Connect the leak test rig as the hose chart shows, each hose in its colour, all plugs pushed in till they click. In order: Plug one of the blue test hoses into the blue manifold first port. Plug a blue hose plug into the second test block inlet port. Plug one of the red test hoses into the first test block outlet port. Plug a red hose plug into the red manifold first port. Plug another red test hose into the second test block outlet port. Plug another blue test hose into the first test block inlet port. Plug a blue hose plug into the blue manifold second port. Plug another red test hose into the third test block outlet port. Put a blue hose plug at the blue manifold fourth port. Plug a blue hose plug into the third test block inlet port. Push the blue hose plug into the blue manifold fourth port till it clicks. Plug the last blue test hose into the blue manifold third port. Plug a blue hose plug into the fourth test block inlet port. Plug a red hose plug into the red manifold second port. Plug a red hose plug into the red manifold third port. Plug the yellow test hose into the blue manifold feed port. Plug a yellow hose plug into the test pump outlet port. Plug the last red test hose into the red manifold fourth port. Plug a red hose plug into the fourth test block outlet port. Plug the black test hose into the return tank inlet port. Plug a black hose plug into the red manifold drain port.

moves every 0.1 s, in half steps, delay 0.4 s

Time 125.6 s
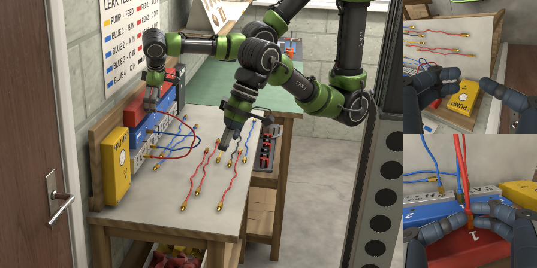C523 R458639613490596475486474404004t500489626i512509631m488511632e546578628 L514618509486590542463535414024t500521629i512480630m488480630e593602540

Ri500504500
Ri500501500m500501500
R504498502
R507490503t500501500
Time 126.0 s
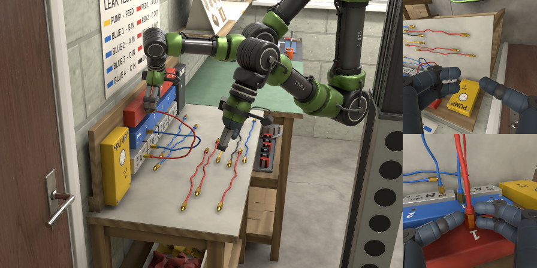C523 R458638614489596475486474404017t500482629i512516630m488516630e547579629 L514618509486590542463535414024t500521629i512480630m488480630e594602540

R515482506
R528476512
R541476520500502500500
R559492535500508500500
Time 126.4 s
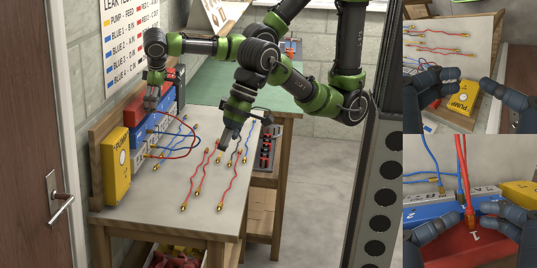C523 R459638614489596475486474405025t500478630i512520631m488520630e547579629 L514618509486590542463535414024t500521629i512480630m488480630e594602540

R573514547501514498500
R581542564501522498500
R584560574501532498500
R586572577501542498500
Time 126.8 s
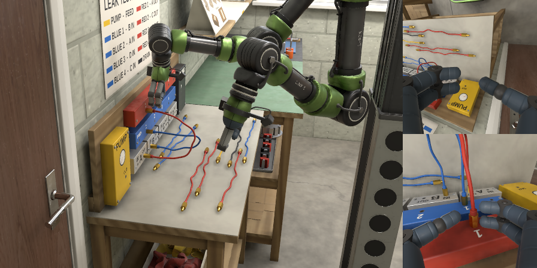C523 R463635616489596475485474405024t500479630i512520631m488520630e551582630 L514618509486590542463535414024t500521629i512480630m488480630e594602540

R589574576501552498500
R591570572502560496500
R588564569500564496500
R581560564499566497500
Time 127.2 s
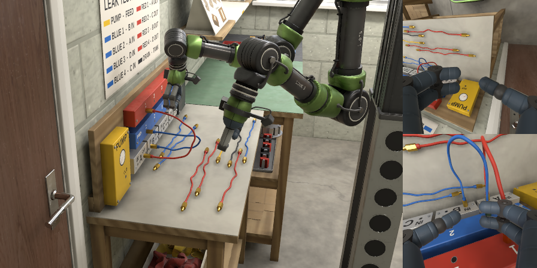C523 R476642627486596477471474408024t500479630i512520631m488520630e563591634 L514617509486590542463535414024t500521629i512480630m488480630e594602540

R574556561498566499500
R568554554500568500500
R566550548497568501500
R563550545497570501500
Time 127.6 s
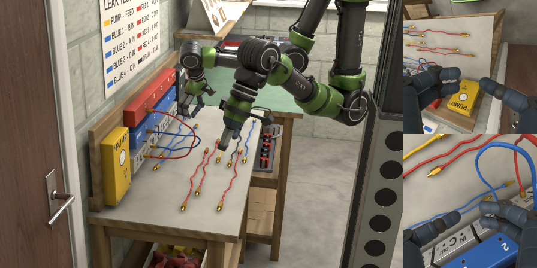C523 R491654639481597483441475423024t500479630i512520631m488520630e576597639 L514617509486590542463535414024t500521629i512480630m488480630e593602540

R561548544498570499500
R557546540497570497500
R552542536498566495500
R545536533496562494500
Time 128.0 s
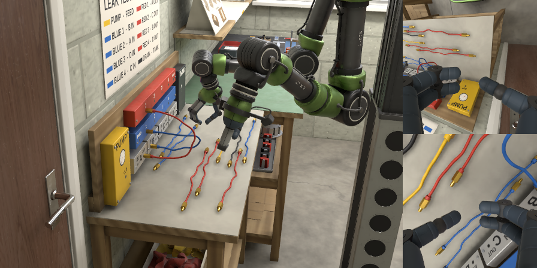C523 R503664649475596491415474453024t500479630i512520631m488520630e586600642 L514617509486590542463535414024t500521629i512480630m488480630e593602540

R540532528496554494500
R530524522498540495500
R521516516500528496500
R511508509499514497500
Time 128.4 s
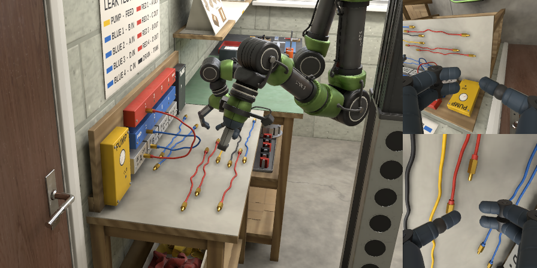C523 R512671656475597500403475492024t500479630i512520631m488520630e593602643 L514617509486590542463535414024t500521629i512480630m488480630e593602540

hold
hold
hold
hold
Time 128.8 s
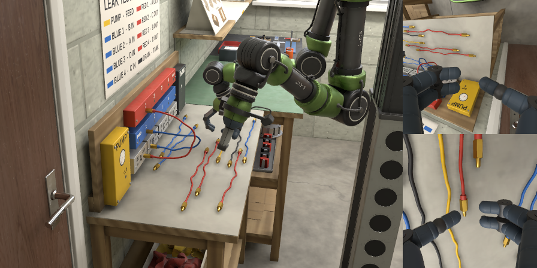C523 R517676660479598505404478515024t500479630i512520631m488520630e595602644 L514617509486590542463535414024t500521629i512480630m488480630e593602540

hold
hold
R501500498
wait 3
R498530499496506485500t500502500i500497500m500497500
R496560498492510473500t500503499i500498500m500498500
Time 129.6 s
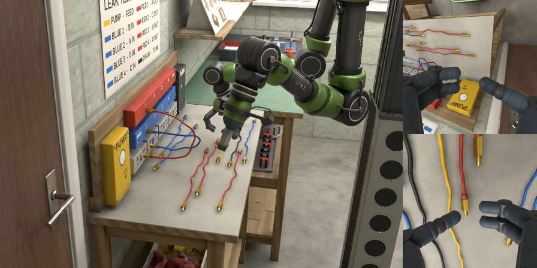C523 R517676660479598504404479516024t500479630i512520631m488520630e595602644 L514617509486590542463535414024t500521629i512480630m488480630e593602540

R496568498494508473500t500502500i500498500m500498500
R497556501496504483500t500503499i500498500
R500536500t500499500i500499500
R502522501t500499500
R505512498t500499500
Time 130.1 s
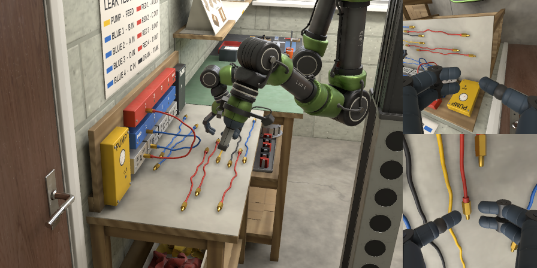C523 R517681660486599503403486519021t500481630i512519631m488518630e589601645 L514617509486590542463534414024t500521629i512480630m488480630e593602540

hold
Rt500498502
R503506499t500501503i500496500m500496500
Rt500502502i500495500m500495500
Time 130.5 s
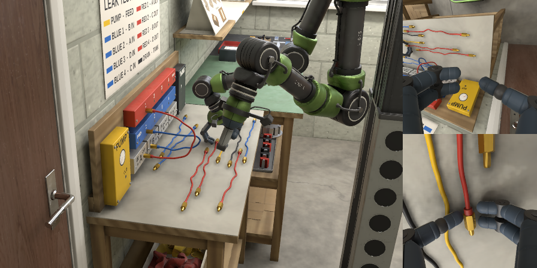C523 R516688660494600501402494521018t500483628i512517630m488518630e581599647 L513617509486590542463535414024t500521629i512480630m488480630e593602540

Ri500495500
R500506500t500497502i500495500m500501500
Rt500498502i500499500m500499500
R500504500t500503499i500497498m500495498
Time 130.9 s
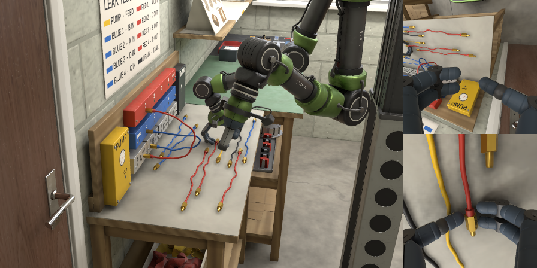C523 R516689660494600501402494521015t500484627i512517630m488517630e580599647 L514617509486590542463534414024t500521629i512480630m488480630e593602540

R502500501t500509496i500494496m500491496
R500496500t500512493i500491494m500489494
R500490500t500511494
R503482499i500490495m500490495
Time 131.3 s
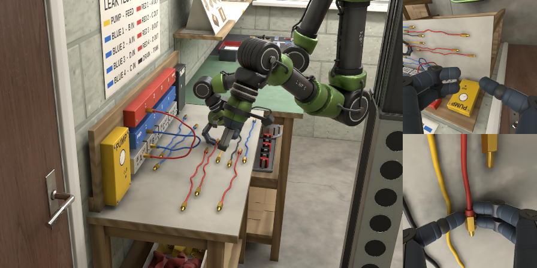C523 R517689659494600501402494521012t500485627i512512631m488516631e581599647 L514617509486590542463535414024t500521629i512480630m488480630e593602540

R504474500t500508497i500491496
R504458500502500510500t500508496
R506446501505502519500t500509496i500490495m500490495
R507454499505502519500
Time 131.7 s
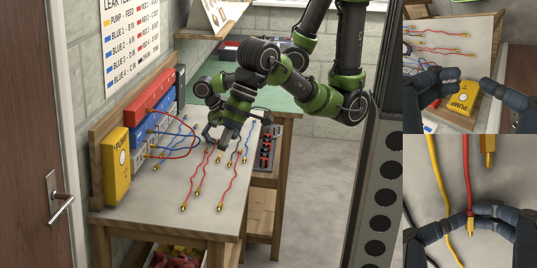C523 R516688660494600501402493521005t500490625i512511629m488512629e581599647 L514617509486590542463534414024t500521629i512480630m488480630e593602540

hold
hold
hold
hold
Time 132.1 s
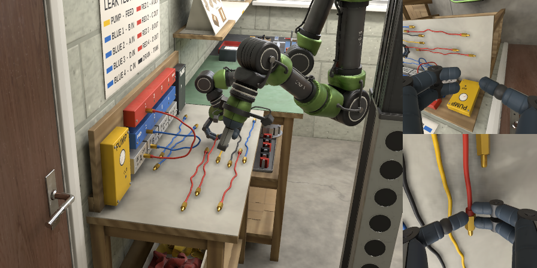C523 R516682660489599503403489521004t500490626i512511630m488512630e587600646 L514617509486590542463535414024t500521629i512480630m488480630e593602540

hold
hold
R503494499501492503500
R499490497502484505500
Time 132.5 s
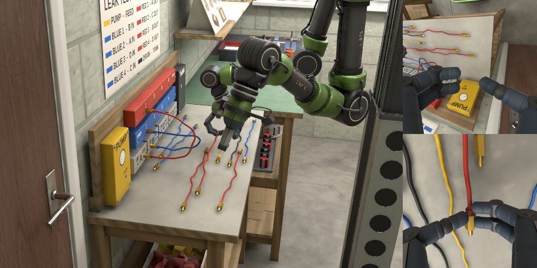C523 R517679659484599504404484522004t500490626i512511631m488512630e591601645 L514617509486590542463535414024t500521629i512480630m488480630e593602540

R493482495501472507500
R490476493502460510500
R484470491503448508500
R481468489502440505500
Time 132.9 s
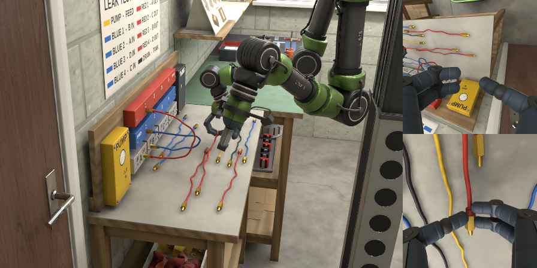C523 R517679659484599504404483521004t500490626i512511631m488512630e591601645 L514617509486590542463535414024t500521629i512480630m488480630e593602540

R473466486501436503500
R470468485501436503500
R466470483500436504500
R465474480499436506500
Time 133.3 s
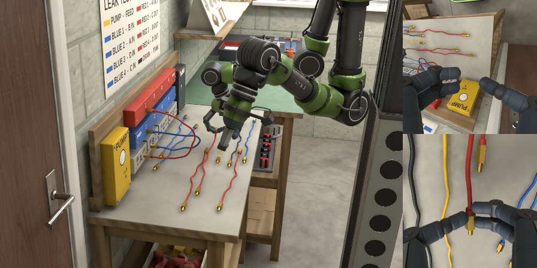C523 R515675658478598501402478499004t500490626i512511631m488512630e593602644 L514617509486590542463535414024t500521629i512480630m488480630e593602540

R461476479499436506500
R458480477499436506500
R452484475497438507500
R445488472497438507500
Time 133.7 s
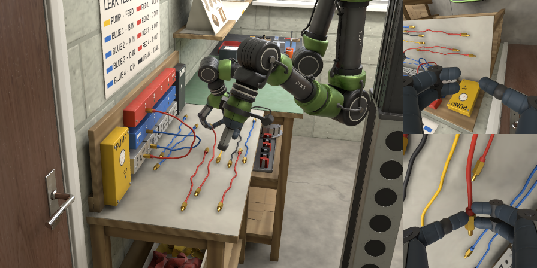C523 R509670656478597493410477463004t500490626i512511631m488512630e591601643 L514617509486590542463535414024t500521629i512480630m488480630e593602540

R436492468495438507500
R430498465495438507500
R425512463495440507500
R423526462496444505500
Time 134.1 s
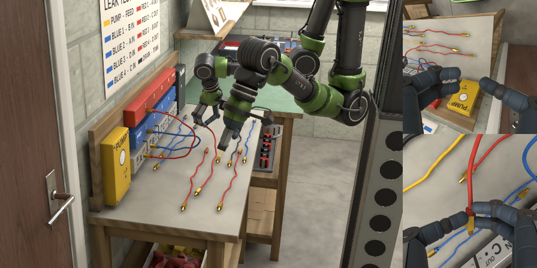C523 R502667651479596483431473432004t500490626i512511631m488512630e587601643 L514617509486590542463534414024t500521629i512480630m488480630e593602540

R424540465496452505500
R427548468497462503500
R432546475497474503500
R442536483498484504500
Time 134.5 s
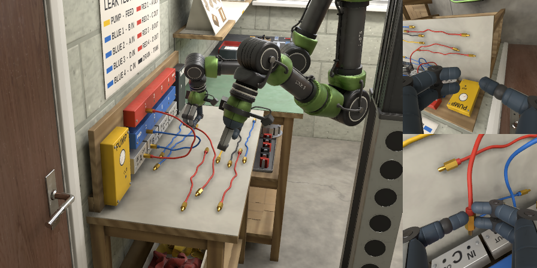C523 R490667645484595473462469413004t500490626i512511631m488512630e578598642 L514617509486590542463534414024t500521629i512480630m488480630e593602540

R457522494
R473510501499498502500
R488502503
hold
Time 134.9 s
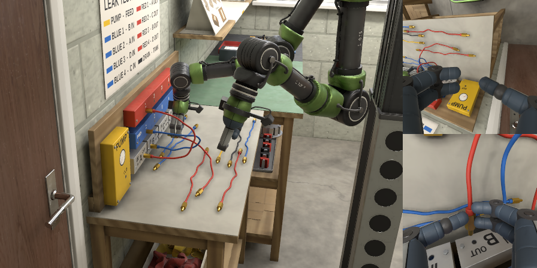C523 R477674639490594468485466407004t500490626i512511631m488512630e563591641 L514617509486590542463534414024t500521629i512480630m488480630e594602540

hold
hold
hold
R493500506
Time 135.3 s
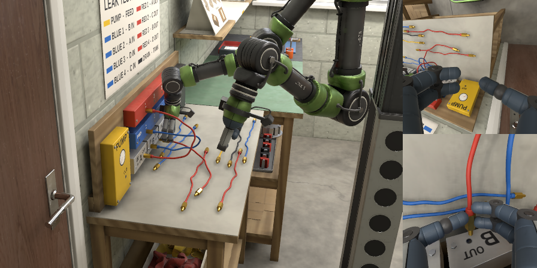C523 R470678638491594467488466407004t500490626i512511631m488512630e554586641 L514617509486590542463535414024t500521629i512480630m488480630e594602540

R485500509
R483498510
R483498508
R486498507501502503500
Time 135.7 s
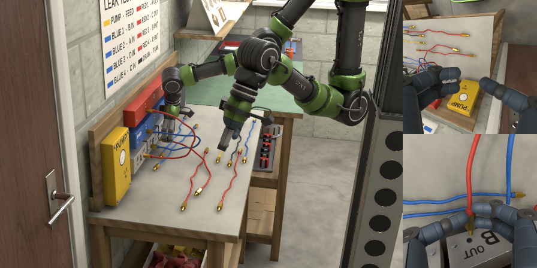C523 R470678638490594467488466407004t500490626i512511631m488512630e554586641 L514617509486590542463535414024t500521629i512480630m488480630e594602540

R487498505502502505500
hold
hold
hold
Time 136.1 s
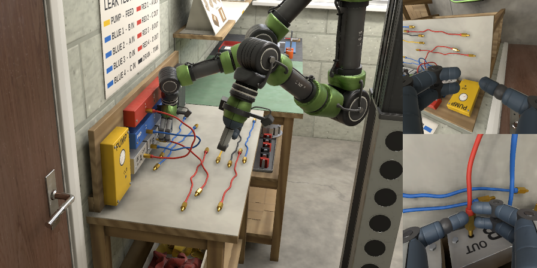C523 R467678640490594467488466407004t500490626i512511631m488512630e549582642 L514617509486590542463535414024t500521629i512480630m488480630e594602540

hold
hold
R494494504500502504500
R489490506501504507500
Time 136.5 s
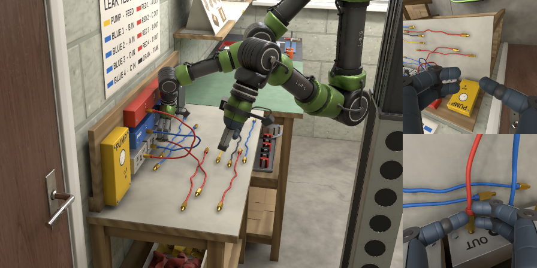C523 R466678640488594468488466407004t500490626i512511631m488512630e548581642 L514617509486590542463535414024t500521629i512480630m488480630e594602540

R483488508
R481488509499502506500
R479492508
R479494508t500510495i500489494m500488494
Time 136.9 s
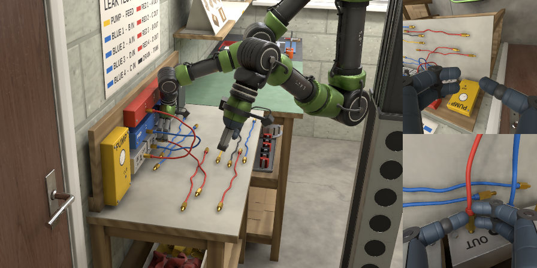C523 R466678640488594468488466407004t500490626i512511631m488512630e548582642 L514617509486590542463535414024t500521629i512480630m488480630e594602540

R479494508
hold
hold
hold
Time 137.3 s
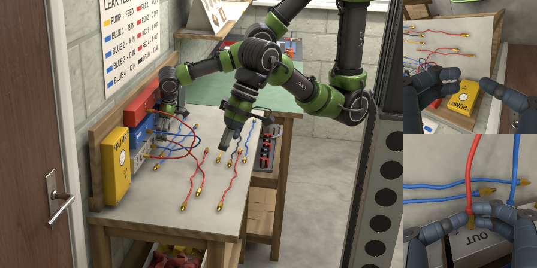C523 R465677641485594468488466407004t500490626i512511631m488512631e548582642 L514617509486590542463535414024t500521629i512480630m488480630e593602540

R489492506
R491490507
hold
R491490505
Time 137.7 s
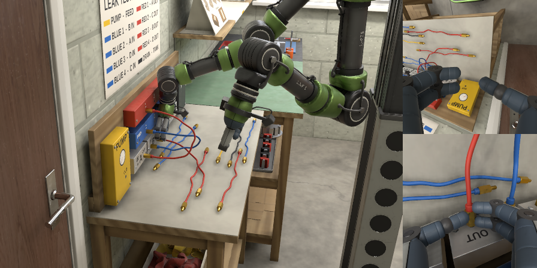C523 R464677641485593468488466407004t500490627i512511631m488513632e546580642 L514617508486590542463535414024t500521629i512480630m488480630e593602540

hold
hold
hold
R490492509
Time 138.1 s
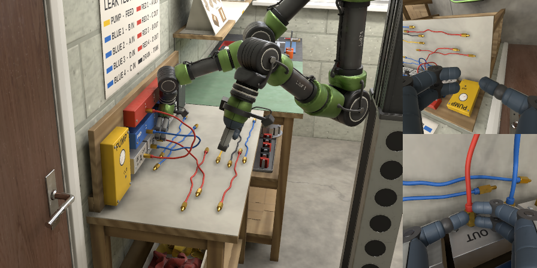C523 R464677641485593468488466407004t500491627i512511631m488512632e547581642 L514618509486590542463535414024t500521629i512480630m488480630e593602540

R492494509
R490496509
R490498509
R489498506
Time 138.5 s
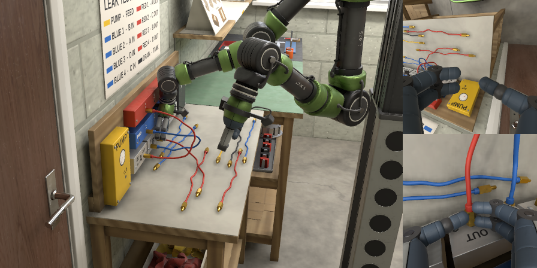C523 R464677641485593468488466407004t500490627i512511631m488512632e548581642 L514617509486590542463535414024t500521629i512480630m488480630e593602540

R488498503
R488496502
R489494500
R489492500
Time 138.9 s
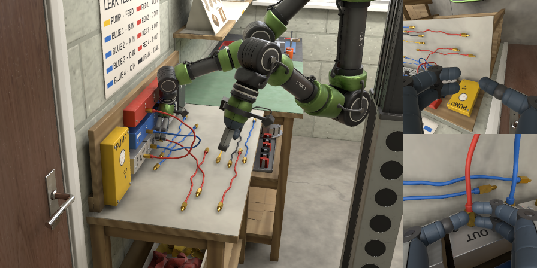C523 R464677641485593468488466407004t500491627i512511631m488513632e547581642 L514617508486590542463535414024t500521629i512480630m488480630e593602540

R490490502
R491488505
hold
R491488507
